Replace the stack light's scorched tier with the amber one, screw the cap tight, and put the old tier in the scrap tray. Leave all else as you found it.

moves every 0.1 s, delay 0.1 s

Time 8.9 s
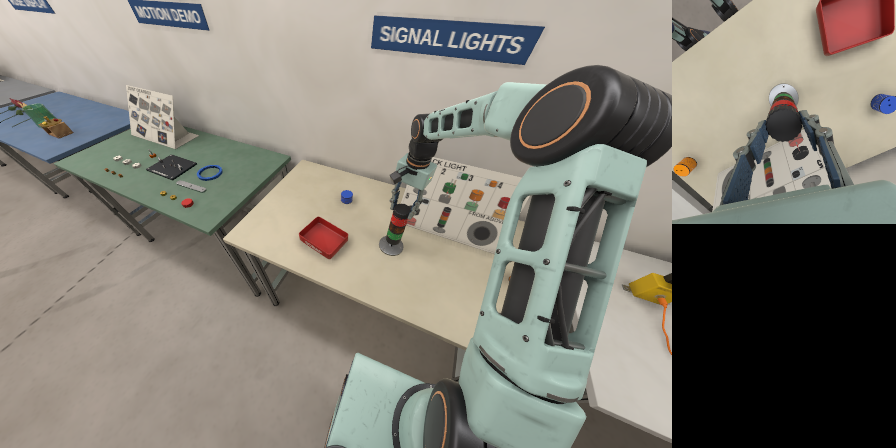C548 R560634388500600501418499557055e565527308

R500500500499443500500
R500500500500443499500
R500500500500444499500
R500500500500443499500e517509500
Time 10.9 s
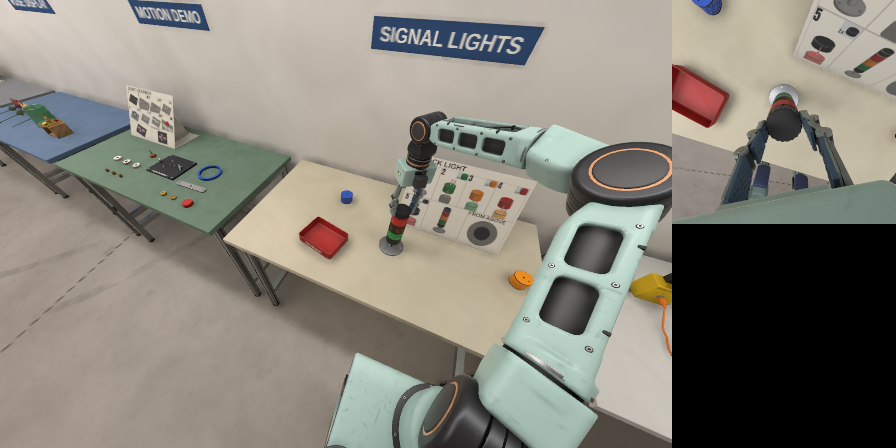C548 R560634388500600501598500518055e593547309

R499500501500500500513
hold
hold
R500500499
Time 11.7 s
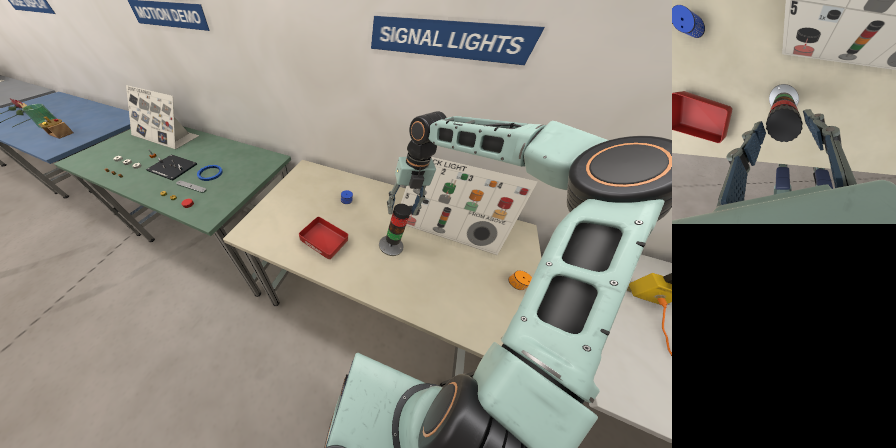C548 R560634388500600501599500484069e592545308

R500501499500557501500
R500500500500557500500
R500499500500557500500e488489499
R500499500500557500500
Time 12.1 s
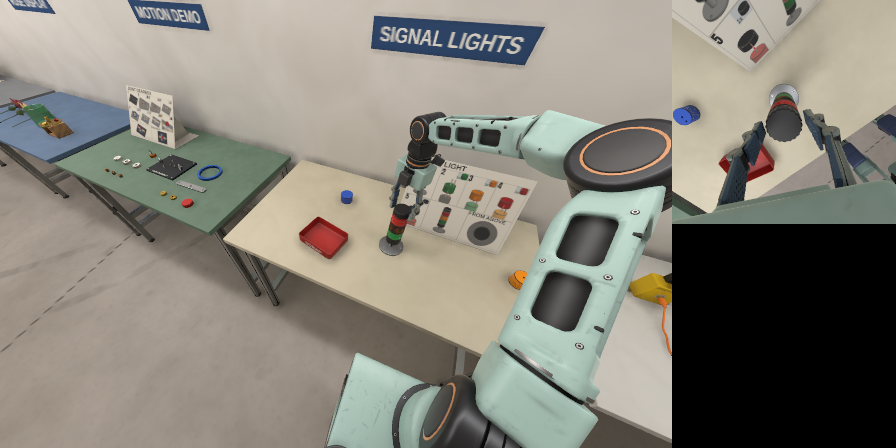C548 R560634388500600500552500414069e587540308

R500500500500556500500
R500500500500557500500
R500500500500557500500
R500500500500557500500e487491500
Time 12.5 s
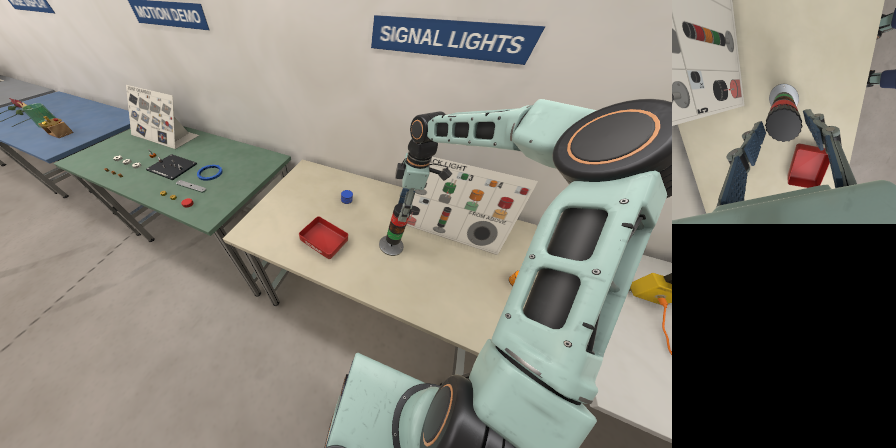C548 R560634388500600501470501405069e581535308

R500500500500557500500
R500500500500557500500
R500500500500557500500
R500500500500557500500
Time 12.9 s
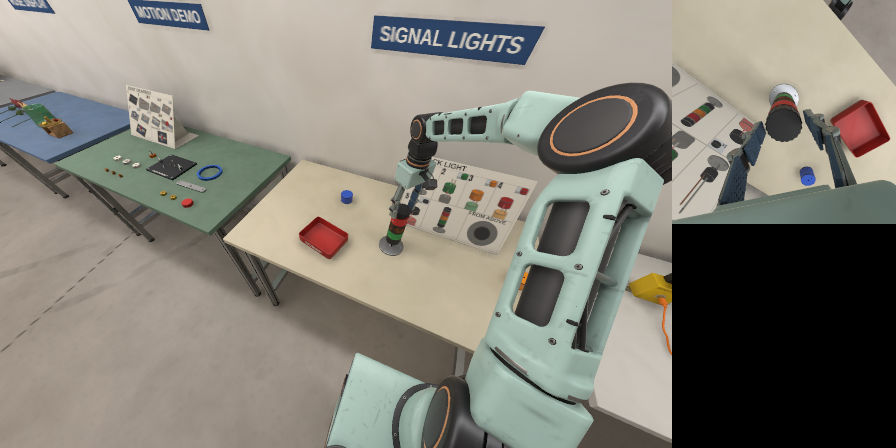C548 R560634388500600501413500450069e574531308

R500500500500557500500e487494500
R500500500500557500500
R501500500500557500500
R500499500500556500500
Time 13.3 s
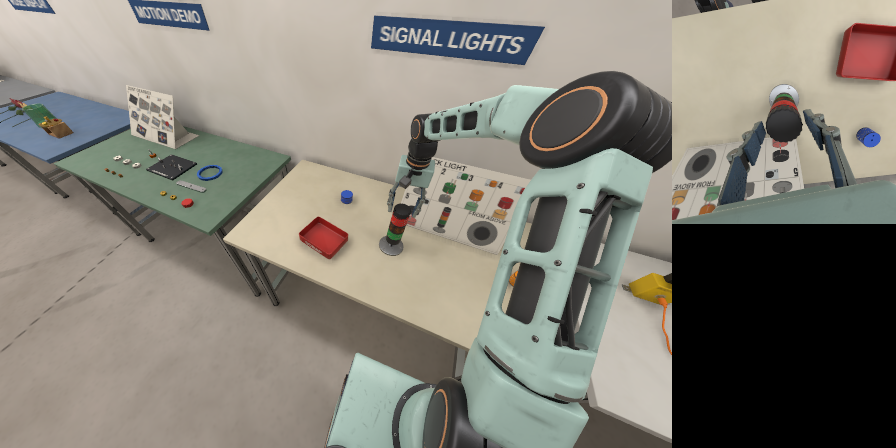C548 R560634388500600501410500543069e568528308

R500499500500556500500
R500500500500556500500
R500500500500557500500e487497500
R500500500500556500500
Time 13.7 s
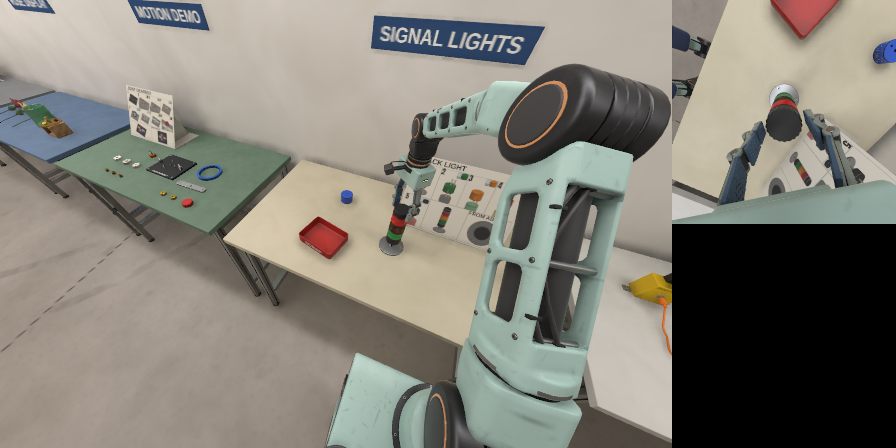C548 R560634388500600500472499596069e561526309

R500500500500557500500
R500500500500557500500
R500500500500556499500
R500500500500556499500
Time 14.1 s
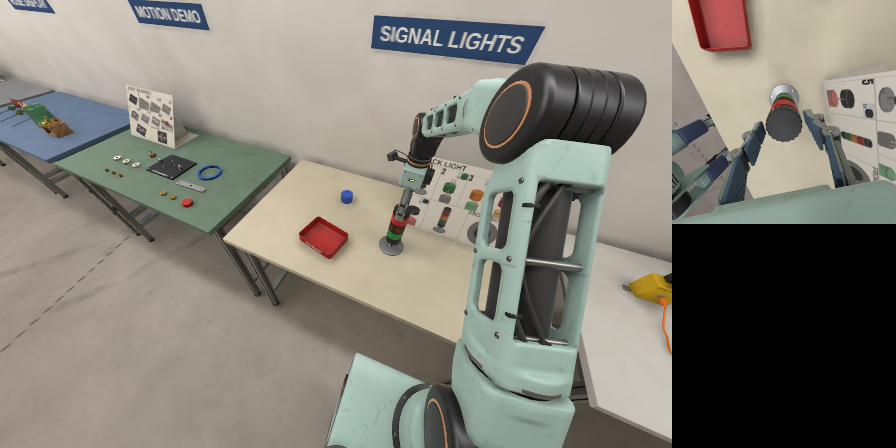C548 R560634388500600500554500584069e555525309

R500500500500557500500e488499501
R500500500500556500500
R500500500500544500500
R499500500500521500500
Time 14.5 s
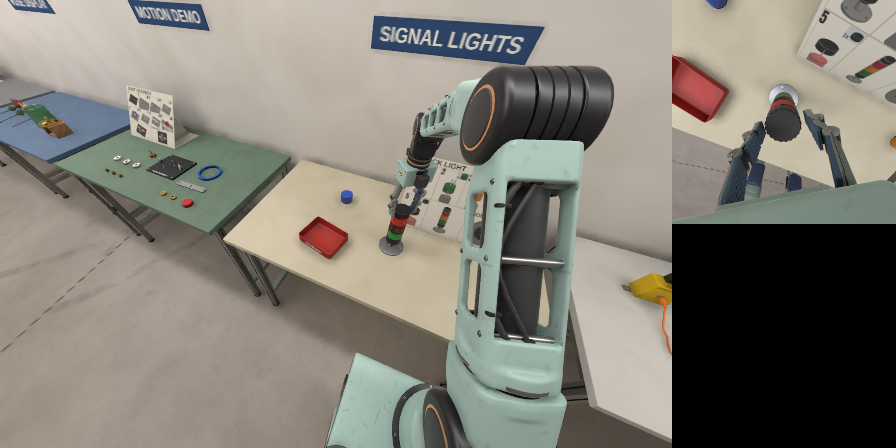C548 R560634388500600500599500516069e548525310

hold
hold
R500500500500500499500
hold
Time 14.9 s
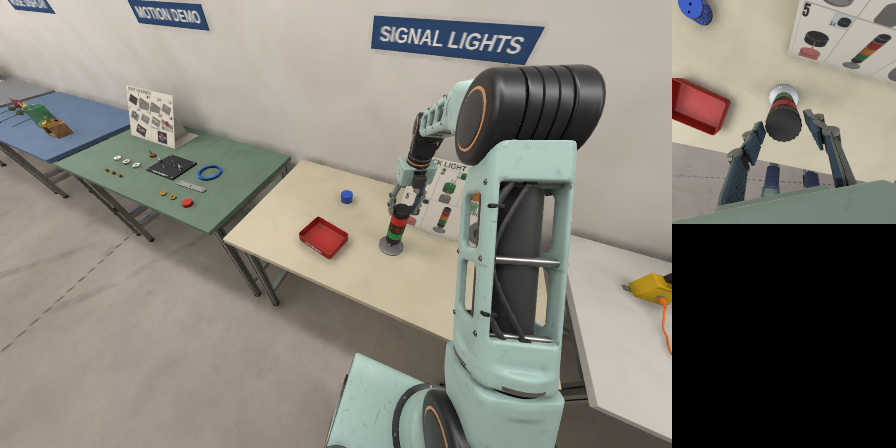C548 R560634388500600500600500506069e547525310

hold
R500500500500500500460
R500500500500500500460
R500500500500500500460
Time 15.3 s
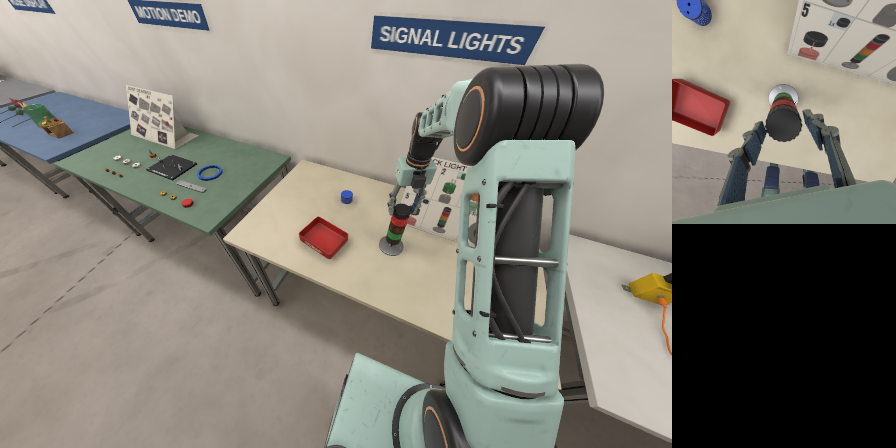C548 R560634388500600501600500506063e547525310

R500500500500500500460
R500500500500500500490
R500500500500500500490
R500500500500487500490
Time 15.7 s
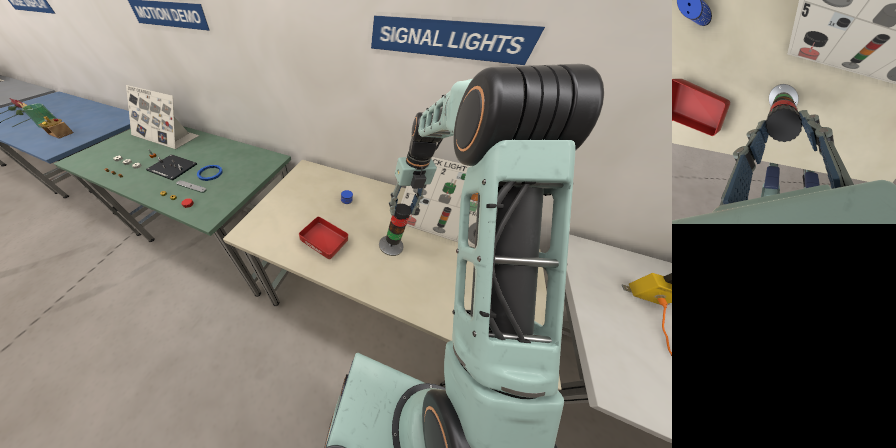C548 R560634388500600501600500506056e547525310

R500500500500464500500
R500500500500448500500
R501500500500443500500
R500500500500443500500e519501498
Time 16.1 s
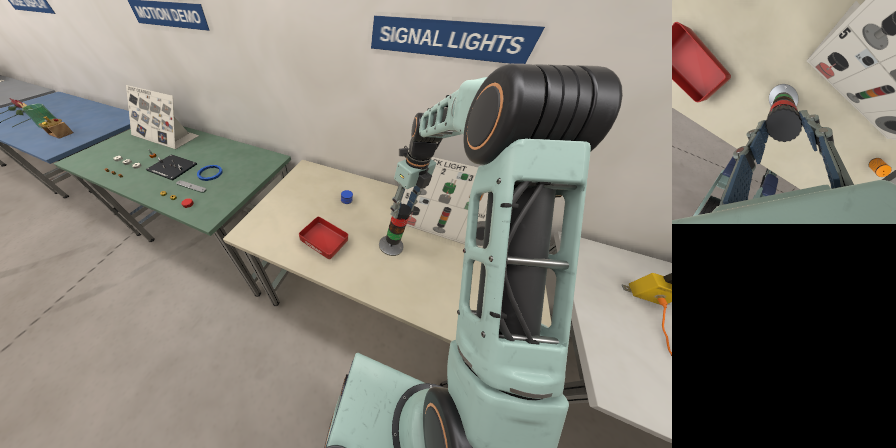C548 R560634388500600501587499549056e550525310

R500500500500443500500
R500500500500443500500
R500500500499444500500
R500500500499443500500
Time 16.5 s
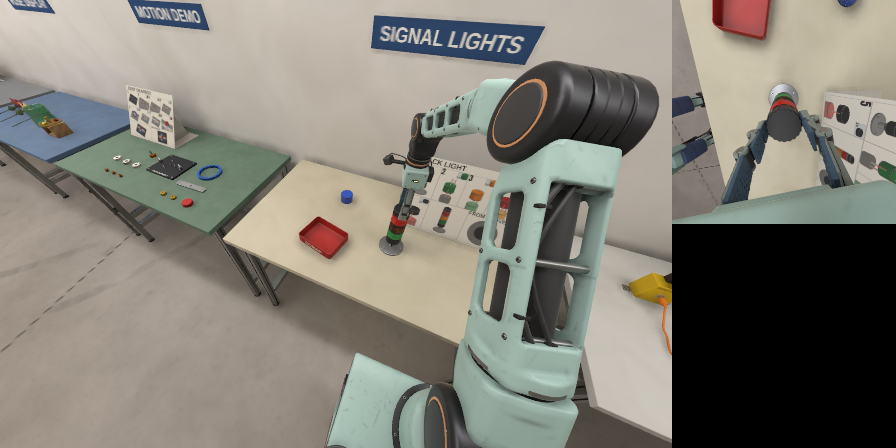C548 R560634388501600501521499598056e557525309

R500500500499443500500
R500500500499443500500
R500500500499443500500e519506500
R500500500499443500500
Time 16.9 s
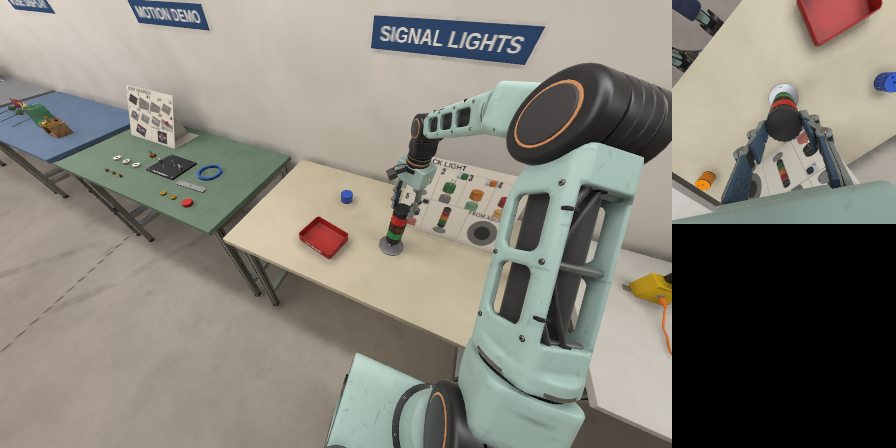C548 R560634388500600501432499573056e563526308

R500500500499443500500
R500500500499443500500
R500500499500443499500
R500500499500443499500
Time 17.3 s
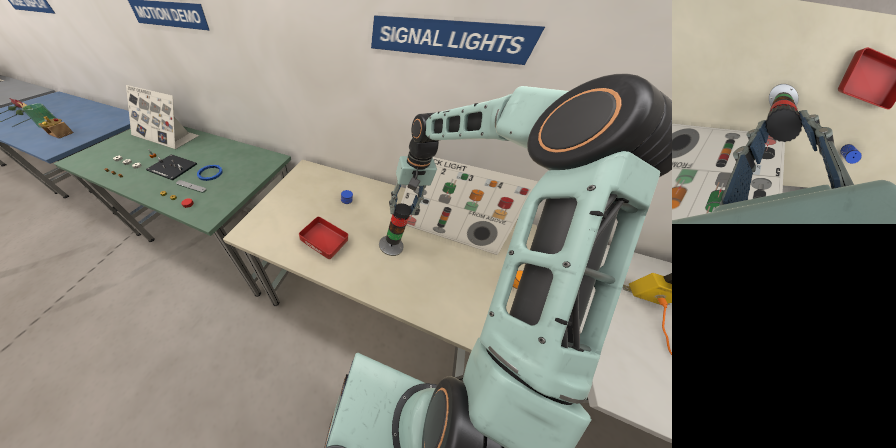C548 R560634388500600501400500496056e570529308

R500500499500444499500
R500500500500443499500e516510500
R500500500500443499500
R500500499500443499500
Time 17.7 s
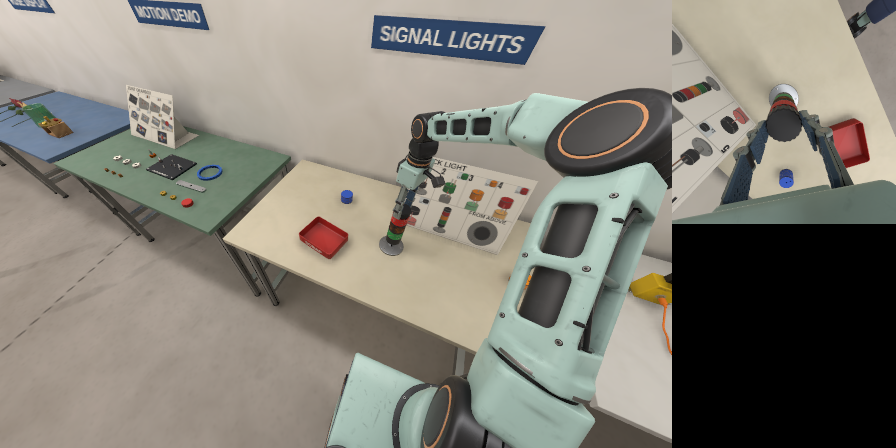C548 R560634388500600500437500422056e577532308

R500500499501443500500
R500500499501443500500
R500500500501444500500e516512500
R500500500501443500500
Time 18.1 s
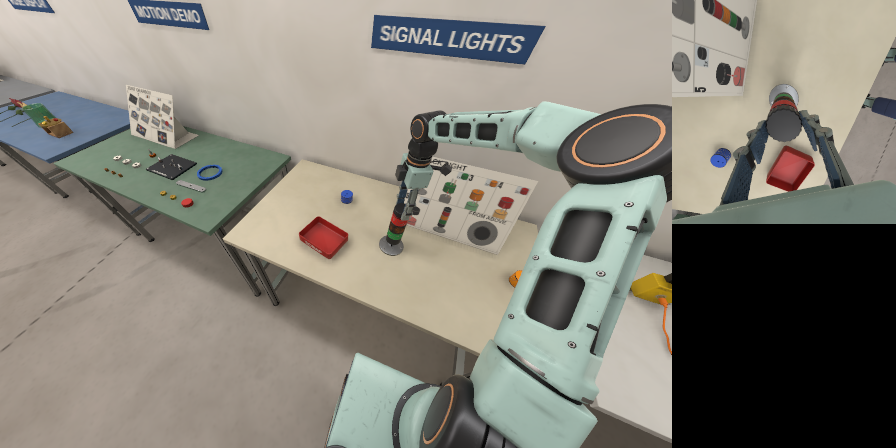C548 R560633388500600500517500401056e583536308

R500500500500443500500
R500500500500443500500
R500500500500443500500e514513500
R500500500500443500500
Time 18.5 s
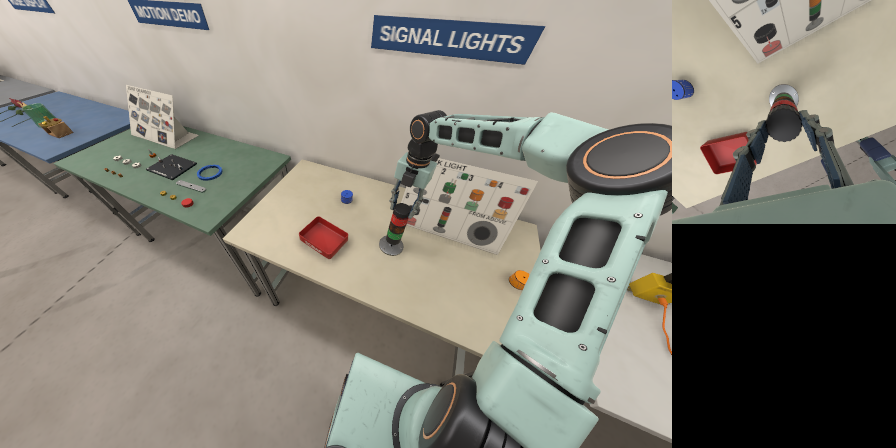C548 R560634388500600501585500448056e588541308

R500500500500443500500
R500500500500456500500
R500500500500479500500
R500500500500494500500
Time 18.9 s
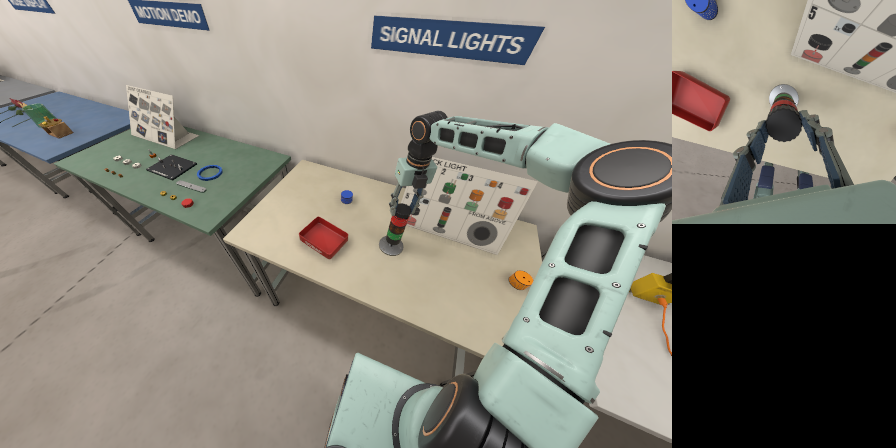C548 R560634388500600501599500516056e593546308

hold
hold
R500500500500500500513
hold
hold
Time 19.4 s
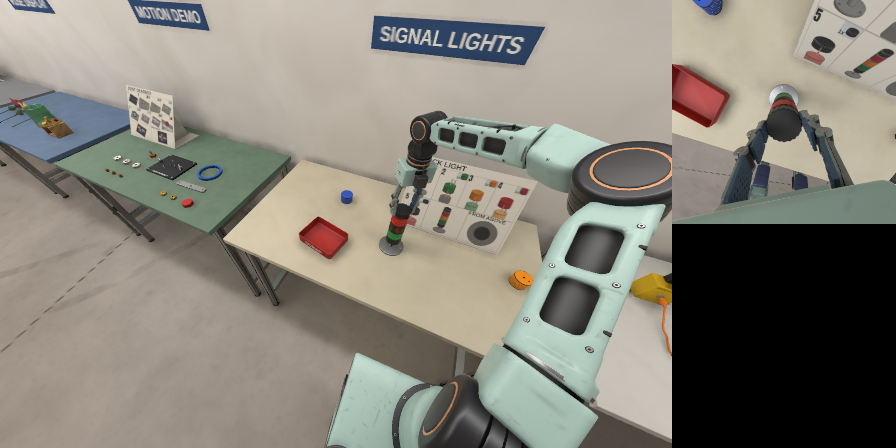C548 R560634388500600501598500518057e593547308

hold
R500500500500513500500
R500500500500536500500e496494499
R500500500500551500500
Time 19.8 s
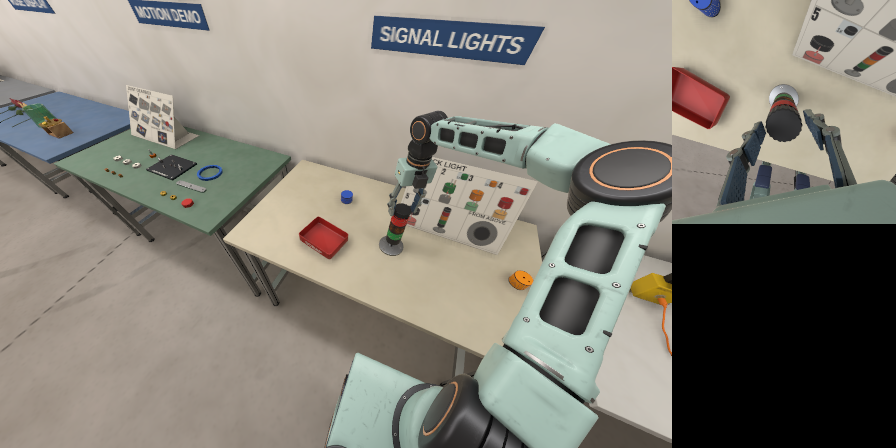C548 R560634388500600501599500510069e593546308

R500500500500556501500
R500500500500557500500
R500499500500556500500e489488499
R499499500500557500500
